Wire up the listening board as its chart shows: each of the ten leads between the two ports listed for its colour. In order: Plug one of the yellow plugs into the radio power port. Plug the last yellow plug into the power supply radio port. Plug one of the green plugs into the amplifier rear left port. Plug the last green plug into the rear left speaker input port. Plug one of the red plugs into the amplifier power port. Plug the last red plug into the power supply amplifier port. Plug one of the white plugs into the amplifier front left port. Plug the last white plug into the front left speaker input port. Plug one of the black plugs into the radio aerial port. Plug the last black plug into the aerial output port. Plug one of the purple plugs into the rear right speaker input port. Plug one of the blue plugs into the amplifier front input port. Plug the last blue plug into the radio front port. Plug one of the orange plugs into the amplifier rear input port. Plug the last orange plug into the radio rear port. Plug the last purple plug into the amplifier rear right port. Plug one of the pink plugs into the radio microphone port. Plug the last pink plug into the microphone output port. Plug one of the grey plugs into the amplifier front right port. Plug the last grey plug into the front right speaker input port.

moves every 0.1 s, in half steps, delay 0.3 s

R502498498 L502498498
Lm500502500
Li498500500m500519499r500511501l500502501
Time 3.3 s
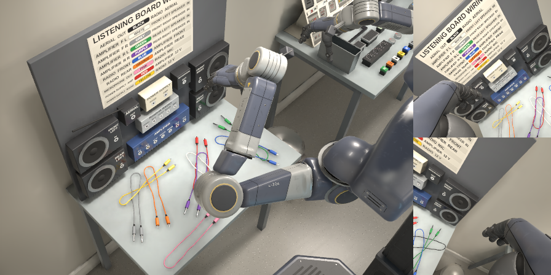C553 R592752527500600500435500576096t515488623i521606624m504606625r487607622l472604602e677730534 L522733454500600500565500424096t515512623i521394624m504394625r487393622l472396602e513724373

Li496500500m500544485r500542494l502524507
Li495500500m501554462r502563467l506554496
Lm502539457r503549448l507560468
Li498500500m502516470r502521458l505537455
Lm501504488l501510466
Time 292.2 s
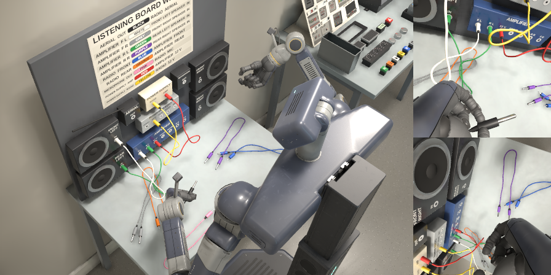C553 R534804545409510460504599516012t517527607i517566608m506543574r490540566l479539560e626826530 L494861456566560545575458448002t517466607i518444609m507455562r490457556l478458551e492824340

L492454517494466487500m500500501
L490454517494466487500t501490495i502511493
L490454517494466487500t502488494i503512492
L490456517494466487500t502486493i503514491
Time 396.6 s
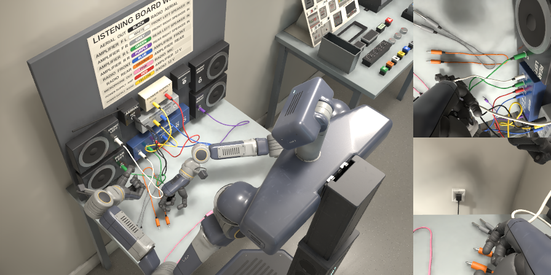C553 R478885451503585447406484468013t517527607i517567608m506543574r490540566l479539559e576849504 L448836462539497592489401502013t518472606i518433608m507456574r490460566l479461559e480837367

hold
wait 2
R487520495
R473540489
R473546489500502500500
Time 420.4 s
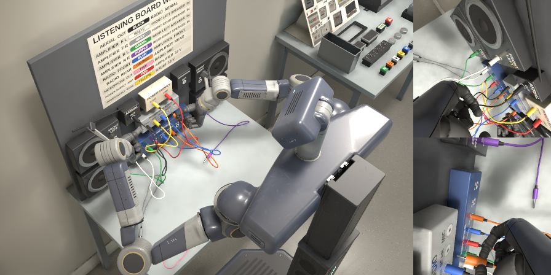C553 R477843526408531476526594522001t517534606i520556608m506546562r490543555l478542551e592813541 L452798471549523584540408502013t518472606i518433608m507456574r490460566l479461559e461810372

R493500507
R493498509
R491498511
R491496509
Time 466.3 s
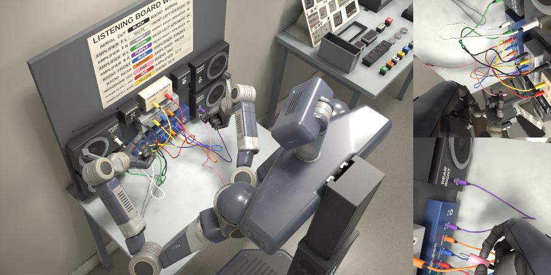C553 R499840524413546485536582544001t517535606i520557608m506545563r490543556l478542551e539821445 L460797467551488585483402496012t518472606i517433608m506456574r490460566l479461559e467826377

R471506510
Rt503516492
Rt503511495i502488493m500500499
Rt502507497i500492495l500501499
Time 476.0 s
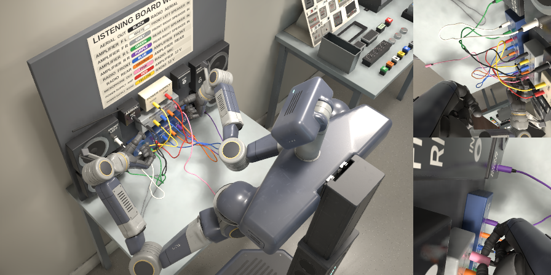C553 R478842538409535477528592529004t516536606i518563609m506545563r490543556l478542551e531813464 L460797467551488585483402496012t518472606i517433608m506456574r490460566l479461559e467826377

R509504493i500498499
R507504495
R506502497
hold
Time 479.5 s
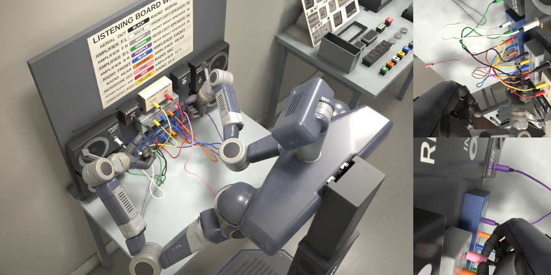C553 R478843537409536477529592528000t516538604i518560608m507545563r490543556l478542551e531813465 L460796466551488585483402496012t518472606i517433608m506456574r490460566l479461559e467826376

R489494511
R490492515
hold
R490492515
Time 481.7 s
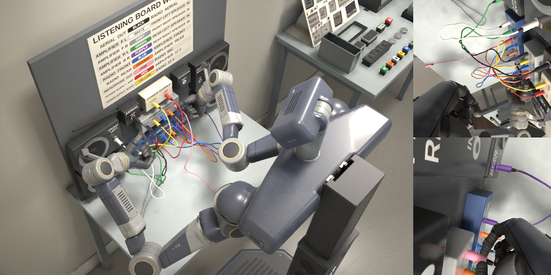C553 R478843537409535477528592529000t518538605i518561609m507545563r490543556l478542551e531812464 L460797466551488585483402496012t518472606i517433608m506456574r490460566l479461559e467826376

Rt500493502i500505499m500499505r500498504l501498502
Rm500499506r500499503l501497503
Rt500496501m500500506r500498507l500499504
Ri500499500m500500506r500499504l500499503
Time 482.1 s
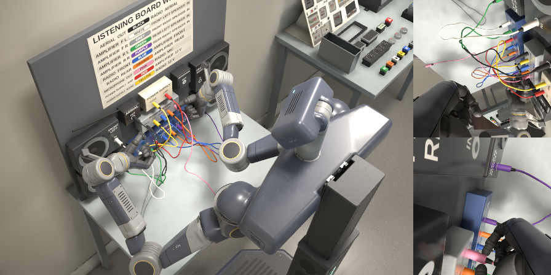C553 R478843537409535477528592529006t518534605i518565608m507545563r490543556l478542551e531812464 L460797466551488585483402496012t518472606i517433608m506456574r490460566l479461559e467826376

Rt500499500m500499505r500500504
Rr500500502l500500502
R504496500r500500502l501500502
R514494500r500500502
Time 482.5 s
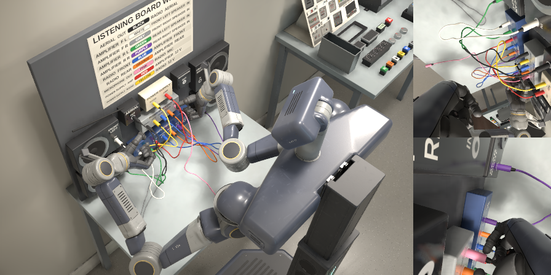C553 R478843537409535477528592529012t518528606i518567607m507544573r490541563l478539556e531812464 L460797466551488585482402496012t518472606i517433608m506456574r490460566l479461559e467826376

R524490501m500500501r500500502l500500502
R536488502r500499501l500500502
R547484502
R557482503
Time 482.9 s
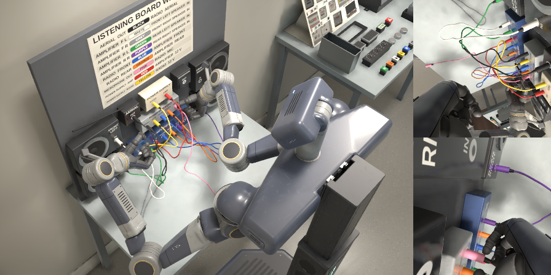C553 R480842537409535477528592529012t518528607i518566607m507543574r490541565l479539558e531812464 L460797466551488585482402496012t518472606i517433608m506456574r490460566l479461559e467826376

R559482503
R539488503
hold
R502498500
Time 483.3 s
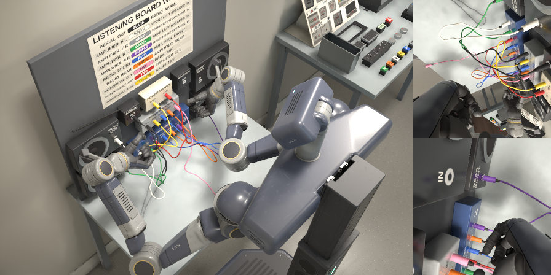C553 R490839538409535478528592529012t518528607i518566607m507543574r490540566l479539559e531813464 L460797466551488585483402496012t518472606i517433608m506456574r490460566l479461559e467826376

hold
hold
Re509528511
R504498502e525560521
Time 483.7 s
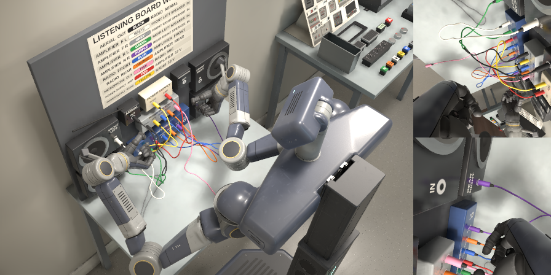C553 R492838538409535477528592529012t518528607i518566607m507543574r490540566l479539559e531813465 L460797466551488585482402496012t518472606i517433608m506456574r490460566l479461559e467826376

Re534572528
Re536566532
Re538562534
Re541556537
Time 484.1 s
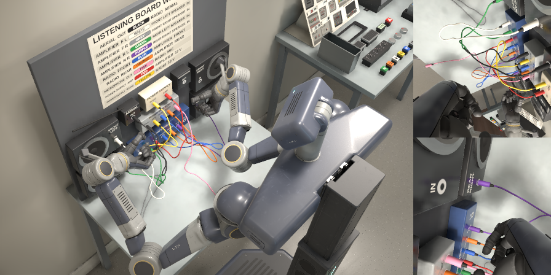C553 R493837538409535478528591529012t518528607i518566607m507543574r490540566l479539559e533819467 L460796466551488585483402496012t518472606i517433608m506456574r490460566l479461559e467826376

Re543550539
Re543544539
Re543540541
Re543536541
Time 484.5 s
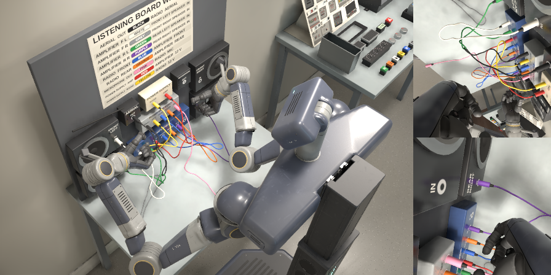C553 R493837538409535477528591529012t518528607i518566607m507543574r490540566l479539559e541833474 L460797466551488585482402496012t518472606i517433608m506456574r490460566l479461559e467826376

Re543530541
R502498500e543524541
Re541520539
R504500500
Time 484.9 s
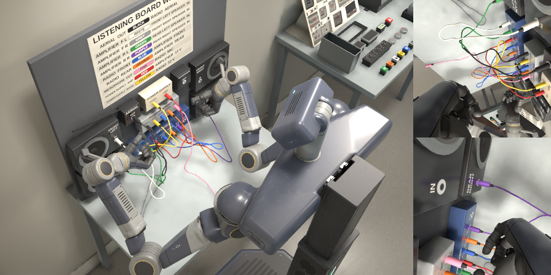C553 R493838538409535477528591529012t518528607i518566607m507543574r490540566l479539559e551842483 L460797466551488585483402496012t518472606i517433608m506456574r490460566l479461559e467826376

hold
hold
R518476502498498504500 L520498498507508505500
R535454506495496507500e499488528 L538500499515516510500
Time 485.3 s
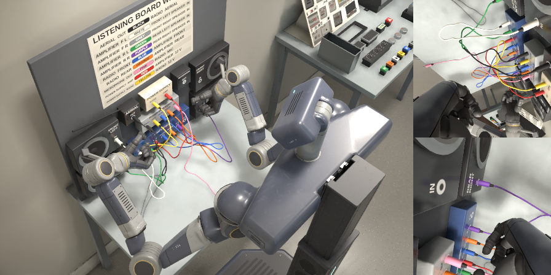C553 R493838538409535477528592529012t518528607i518566607m507543574r490540566l479539559e559846490 L460797467551488585483402496012t518472606i517433608m506456574r490460566l479461559e467826376

R541444509495494509500e532494567 L546500498517516510500
R539450509495494509500e569502592 L540498499515514508500
R539458507495494507500e577498587 L534498500513514509500
R539460503495494507500e567490573 L534498500513514509500
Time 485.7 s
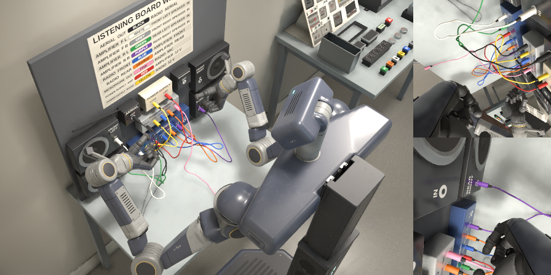C553 R498829539408531474523593527012t518528607i518566607m507543574r490540566l479539559e561845497 L466797466559483579487401489012t518472606i517433608m506456574r490460566l479461559e469830377

R543454505493494509500e566484567 L538500497515514508500
R559442509491492511500e579474571 L548500496519518510500
R578436513491492511500e591468570 L558500497524524513500
R590440515491490513500e595470557 L562500499524524515500
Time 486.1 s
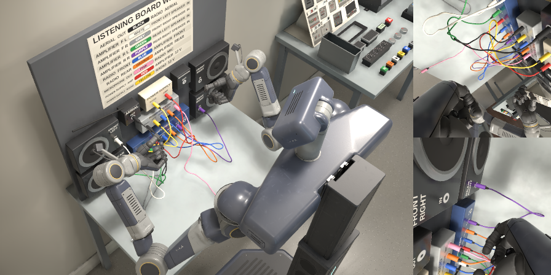C553 R505821540408526470519595525012t518528607i518566607m507543574r490540566l479539559e573844510 L473796466567480572491402481012t518472606i517433608m506456574r490460566l479461559e471832378

R592452515491490513500e593476539 L560500499524524515500
R590464515491490513500e589482522 L560500497524524515500
R576478513493492511500e576488509 L560500497524524515500
R541490507e547492504 L558500497526524515500
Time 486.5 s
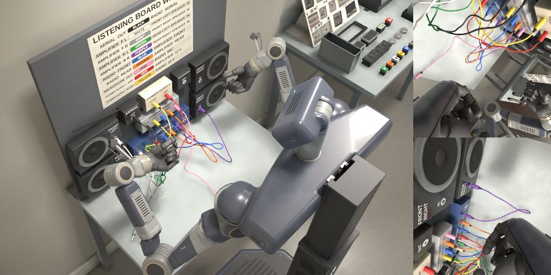C553 R522808543408516464509598519012t518528607i518566607m507543574r490540566l479539559e592839524 L486797465579476556496406465012t518472606i517433608m506456574r490460566l479461559e475838381

R512496501e523494503 L558500497526526513500
Re513494505 L558502497524526513500
R500498498 L558504497524524515500
Re512494503 L558508497526524515500
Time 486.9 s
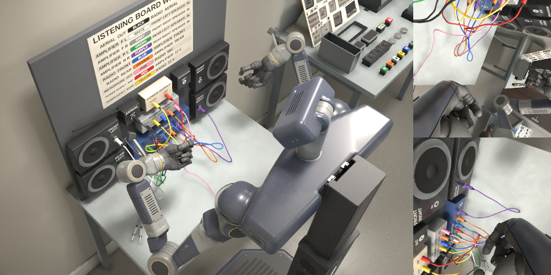C553 R534804545409509460503599516012t518528607i518566607m507543574r490540566l479539559e608836527 L501797464592478533498415447012t518472606i517433608m506456574r490460566l479461559e479843385

L558512497526524515500
Re516492502 L558518497524524515500
L554524498524524513500
R502498498e515492504 L550530496524524513500
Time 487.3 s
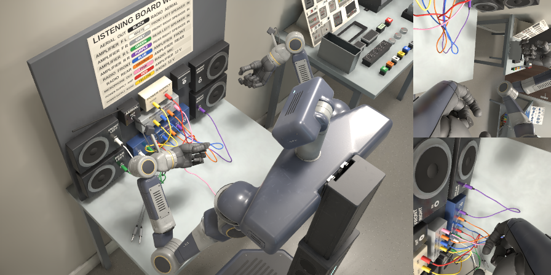C553 R534804545409509460503599516012t518528607i518566607m507543574r490540566l479539559e610835528 L512798463598483514496425434012t518472606i517433608m506456574r490460566l479461559e481845389

Re517492504 L546536497524524515500
L538542497526524515500
Re514492502 L532548498526524515500
R500498496 L526552499524522515500
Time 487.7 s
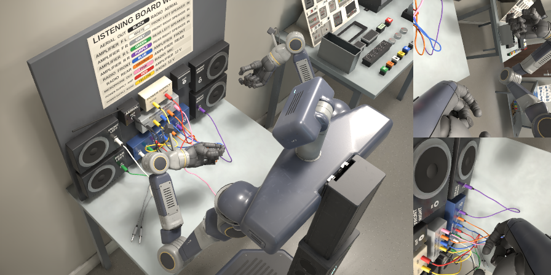C553 R534804545409509460503599516012t518528607i518566607m507543574r490540566l479539559e613834528 L523805462600493493490438422012t518472606i517433608m506456574r490460566l479461559e485848392

Re514490502 L520554498524524515500
L512556499526524515500
R502498498e516490502 L508558499526524515500e504502500
Re517490504 L506558497524524515500e487494491
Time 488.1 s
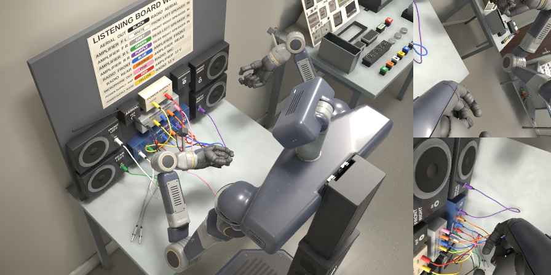C553 R534804545409509460503599516012t518528607i518566607m507543574r490540566l479539559e617832529 L530818461596509473480454414012t518472606i517433608m506456574r490460566l479461559e491852395

L502558498524524515500e487494493
Re512492503 L500558498526524515500e486492498
Re518488502 L500558500526524515500e481490496
L500558500526522515500e486492500
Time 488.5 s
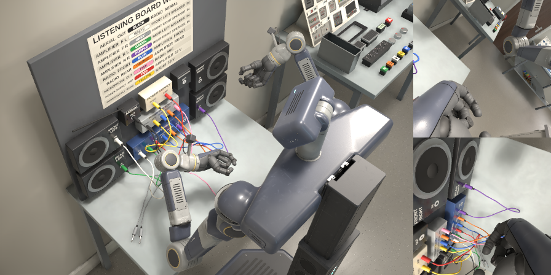C553 R534804545409509460503599516012t518528607i518566607m507543574r490540566l479539559e620830529 L531830461589523460470465411012t518472606i517433608m506456574r490460566l479461559e491852394

Re510492501 L502556498526522515500
R502498496 L502558498526524515500
L500558498526524515500
L500558498526524515500
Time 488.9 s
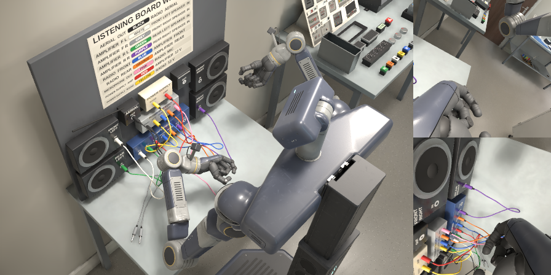C553 R534804545409509460503599516012t518528607i518566607m507543574r490540566l479539559e623828529 L531845461576543451455480413012t518472606i517433608m506456574r490460566l479461559e489851394

L500556500526524515500
L502556500524524515500
L502556498526524515500
L502558498526524515500
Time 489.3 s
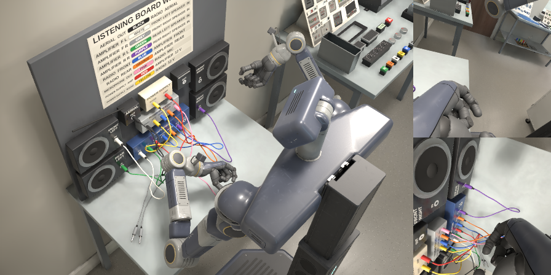C553 R534804545409509460503599516012t518528607i518566607m507543574r490540566l479539559e624828529 L530857461562558448443489419012t518472606i517433608m506456574r490460566l479461559e490851395

L502558498526524515500e500500500
L502558498526524515500e498500498
R500496496 L500558498524522515500
L500564498520518512500
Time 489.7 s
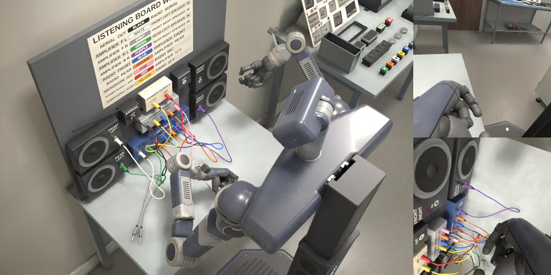C553 R534804545409509460503599516012t518528607i518566607m507543574r490540566l479539559e624828529 L530870461545574451429496429012t518472606i517433608m506456574r490460566l479461559e491852396

L500556498513512509500
L502530498506506503500
hold
hold
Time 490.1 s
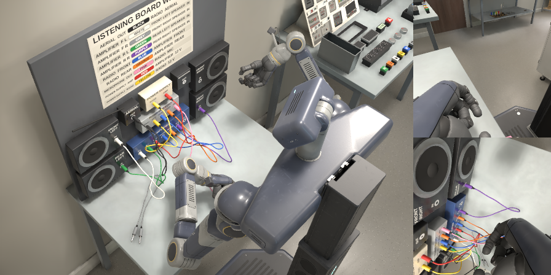C553 R534804544409509460503599516012t518528607i518566607m507543574r490540566l479539559e623828530 L529885462531585457419499441012t518472606i517433608m506456574r490460566l479461559e492852395

hold
hold
L500498496
R499500494 L497498494
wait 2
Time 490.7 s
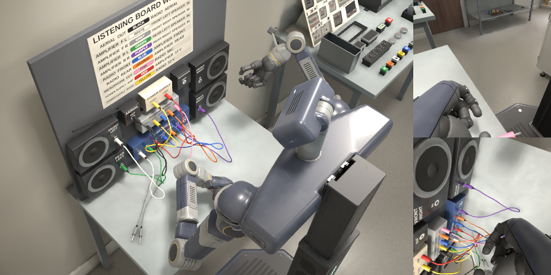C553 R534804544409509460503599516012t518528607i518566607m507543574r490540566l479539559e623828530 L529887462529586458418500442012t518472606i517433608m506456574r490460566l479461559e493853395

hold
L508518483498500504500
L514536466495502509500
L514540466495502509500
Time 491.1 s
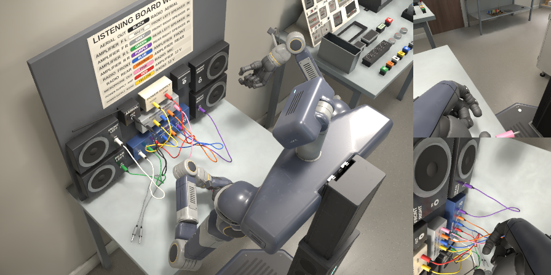C553 R534804544409509460503599516012t518528607i518566607m507543574r490540566l479539559e623828529 L529887461529586458419500442012t518472606i517433608m506456574r490460566l479461559e493853394

L509538477495502509500
L505532487
L501526492
L500520496500500502500
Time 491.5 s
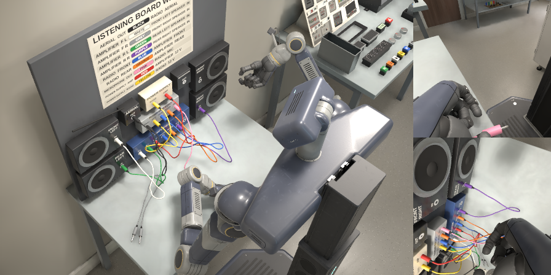C553 R534804544409509460503599516012t518528607i518566607m507543574r490540566l479539559e623828529 L531894456525586455418494443012t518472606i517433608m506456574r490460566l479461559e497855390

L502514498
L502506498
hold
hold
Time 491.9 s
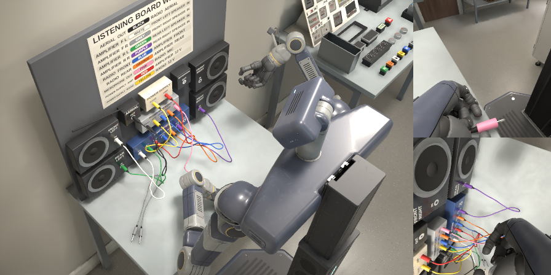C553 R534804544409509460503599516012t518528607i518566607m507543574r490540566l479539559e623828529 L531900455522586454418491443012t518472606i517433608m506456574r490460566l479461559e499856389

Lt500495500i500505500
L500502498
Li501505500
Li501505500
Lt500499500
Lt500498500i500505501
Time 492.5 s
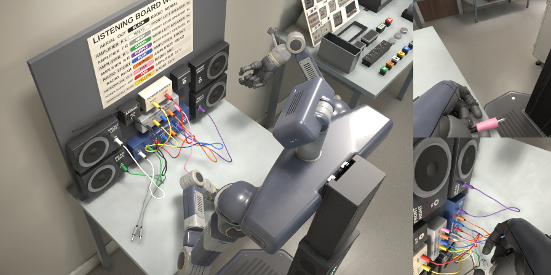C553 R534804544409509460503599516012t518528607i518566607m507543574r490540566l479539559e623828529 L532900455522586454418491443007t518469607i518437608m506456574r490460566l479461559e499856389

Lt500497500i499500500
Lt500497498i500503498
Lt501490494i502510494m500500498r500500497l500500498
Lt502485491i503515491m500500497l501500497
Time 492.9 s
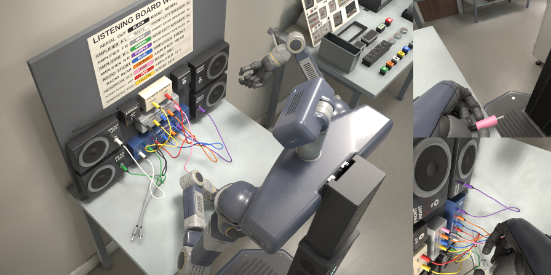C553 R534804544409509460503599516012t518528607i518566607m507543574r490540566l479539559e623828529 L531900455522586454418491443003t518467607i519442608m506456574r490460566l479461559e499856389

Lt501490495i502510495m500500497r500500497
Lt501493497i501508497m500500497r500500497l501499497
Li501508496m500500497r500500497
Lm500500497r500500497l500500498
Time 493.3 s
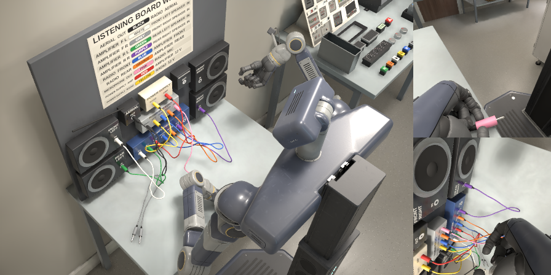C553 R534804544409509460503599516012t518528607i518566607m507543574r490540566l479539559e623828529 L531900455522586454418491443000t518465606i519442607m506456572r490460564l479461558e499856389

Lm500500497r500500497l500500498
Lm500500497l500500498
Lm500500497r500499498l500499498
Lm500500497r500499498
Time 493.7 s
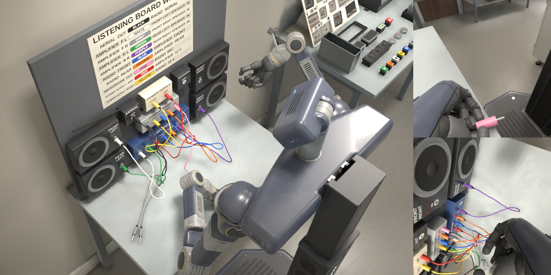C553 R534804544409509460503599516012t518528607i518566607m507543574r490540566l479539559e623828529 L531900455522586454418491443000t518465606i518443608m506456568r490460560l479460554e499856389

hold
Lm500499498r500499499l500499499
hold
L500502496
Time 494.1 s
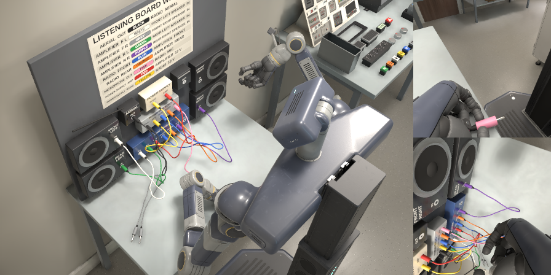C553 R534804544409509460503599516012t518528607i518566607m507543574r490540566l479539559e623828529 L531900455522586454418491443000t518465606i518443608m506456564r490459557l478459552e499856389

Lr499499499
Lt501492496i502509496
Lt501490495i502511495r499499499
Lt501488493i502512493
L500498498t502485492i503515491r500499500
L498486500t502483491i503516490e486494504
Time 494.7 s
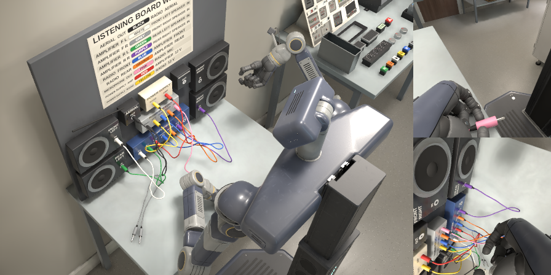C553 R534804544409509460503599516012t518528607i518566607m507543574r490540566l479539559e623828529 L531900455522586454418491443001t518465606i519443608m506455562r490458556l478458551e499856389

L496468502500498500500t502487493i502513492
L494458503496488500500t501492496i502509495r500499499l500500499
L493454505492474501500
L493452507490466501500
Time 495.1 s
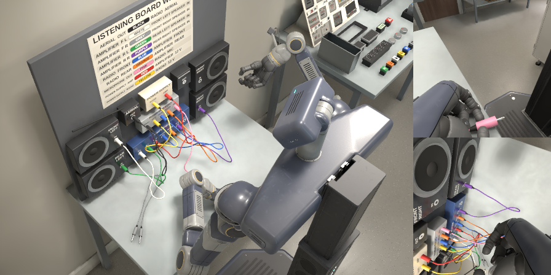C553 R534804544409509460503599516012t518528607i518566607m507543574r490540566l479539559e623828529 L531897455522586454418491443001t518465606i518443608m506455562r490457556l478458551e498855390

L493454507488464501500
L493456509488464501500
L493454511488464501500
L493454511488466501500
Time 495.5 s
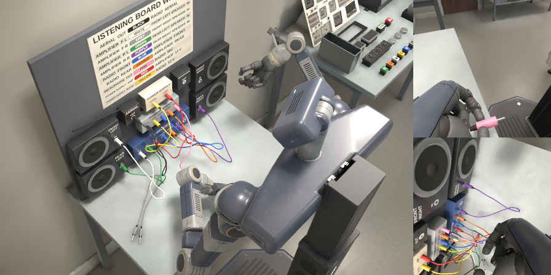C553 R534804544409509460503599516012t518528607i518566607m507543574r490540566l479539559e623828529 L530888457531583454431486429001t518465606i519443608m506455562r490456555l478458550e499856388

L493456511488466501500
L493456511490464501500
L495456511490464501500e494498501
L495456511488464501500
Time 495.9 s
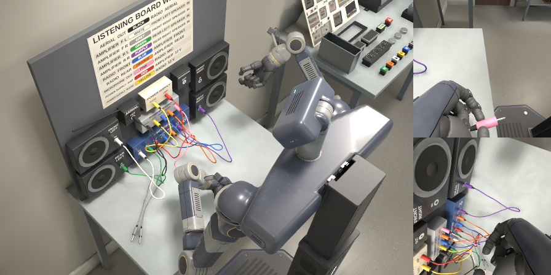C553 R534804544409509460503599516012t518528607i518566607m507543574r490540566l479539559e623828529 L529878460542580457453479415001t518465606i519443608m506455562r490456555l478458550e500856388

L493456511488464501500
L495456513488464501500
L496458515488464501500
L494458515488466501500
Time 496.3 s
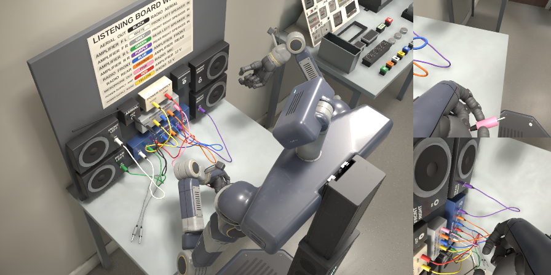C553 R534804544409509460503599516012t518528607i518566607m507543574r490540566l479539559e623828529 L528868463552577463478471407001t518465606i519443608m506455562r490456555l478458550e500856388

L494456515490466501500l501500501
L496458517490464501500
L496458519488464501500
L494458519488464501500
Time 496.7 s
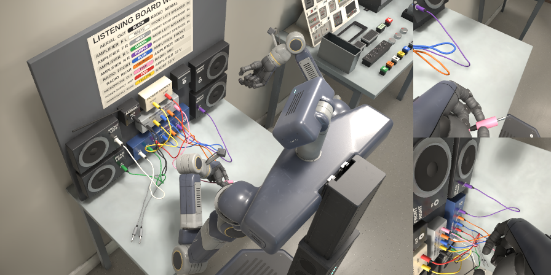C553 R534804544409509460503599516012t518528607i518566607m507543574r490540566l479539559e623828529 L526859467560575472503462407001t518465606i519443608m506455562r490456555l478458550e496854391

L494460521490464501500
L497462523490464501500t501490495i501510494e458468537
L497462523488464501500t501492496i501509495e442452537
L495462525488464499500t501491496e436440536
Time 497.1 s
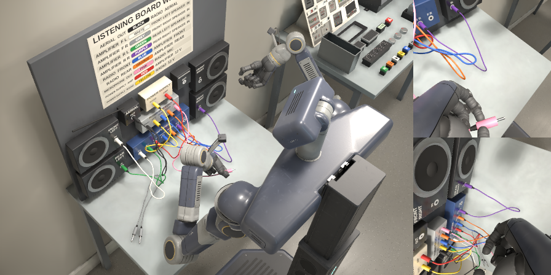C553 R534804544409509460503599516012t518528607i518566607m507543574r490540566l479539559e623828529 L525849472565574483529455415001t518465606i519443608m506455562r490456555l478458551e489851398

L495462525490464499500t501492496e440434535
L495464527493464495500e455444530
L495466527497464490500e479466527
L493466529498466486500
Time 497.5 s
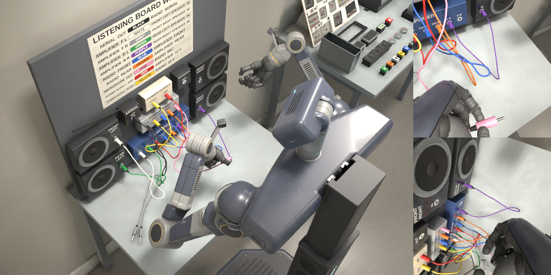C553 R534804544409509460503599516012t518528607i518566607m507543574r490540566l479539559e623828529 L524841478568573495550449430001t518465606i518443608m506455562r490456555l478458551e478841406

L495466529500466486500
L496468531500464486500
L494470531500464486500
L494472533500466486500
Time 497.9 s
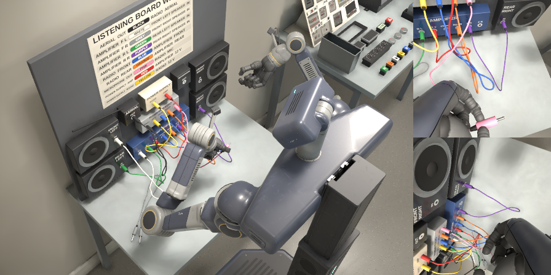C553 R534804544409509460503599516012t518528607i518566607m507543574r490540566l479539559e623828529 L523833485572568511562442447001t518465606i518443608m506455562r490456555l478458551e472833412

L494474533500466486500
L494474535500464486500
L492474535500464486500e501484526
L492476537500466486500
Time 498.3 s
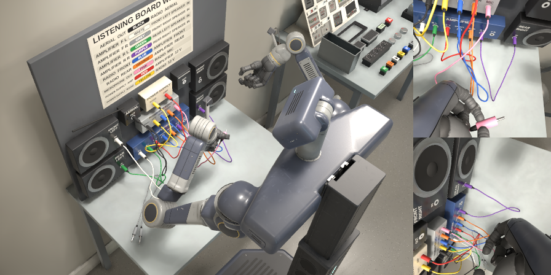C553 R534804544409509460503599516012t518528607i518566607m507543574r490540566l479539559e623828529 L522827494574560531568435465001t518465606i518443608m506455562r490456555l478458551e472831418

L490480537500466486500
L488484538500466486500
L489486540500464486500
L489488540500464486500
